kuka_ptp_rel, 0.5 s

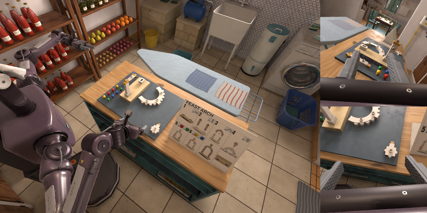R joints 59 105 -21 138 -61 25 -67, 412 -252 282, 58 41 -71, 57 -82 0, 110. L joints 27 87 -24 60 -54 83 -124, 495 524 236, 55 -84 -3, -78 -53 33, 48. Torso joints 689. Base. Camera 254 -610 968, 39 44 -81, 80 -60 6

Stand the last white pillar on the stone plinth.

L: PTP_REL {A1 23.74, A2 -0.96, A3 -22.75, A4 7.83, A5 6.93, A6 -11.79, A7 26.02}
